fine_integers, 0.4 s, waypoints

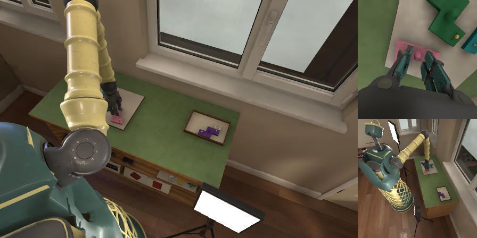R 582 -395 63, 0 0 -100, 74 -67 0, 31. Base. Camera -308 -286 1200, 48 -31 -82, -47 -88 6
58152,-39550,6300,-28735,-12670,40,3053,0,0,0

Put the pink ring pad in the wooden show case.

58104,-39528,5169,-28736,-12677,22,3054,-5,-2,-1
